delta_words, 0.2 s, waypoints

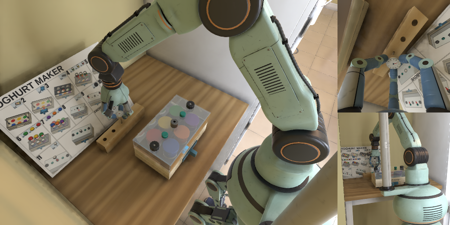R -158 594 471, 0 100 1, -86 -1 51, 27, tips 0 -22 146, 18 10 145, -19 11 145. Base. Camera 1527, 3 78 63, 100 -4 0

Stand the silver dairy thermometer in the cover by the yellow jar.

R right 14 up 44 near 4 tipaway 0 close 15t500508497i489494495m511494495 B500500500
